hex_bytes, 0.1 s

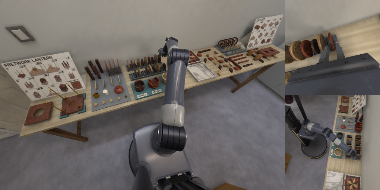R 187 588 839, -17 85 50, 95 0 32, 24. Base. Head -12 57. Camera 1486, 0 84 54, 100 0 0

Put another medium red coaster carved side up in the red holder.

80A7FB850800800800C84800800800800800
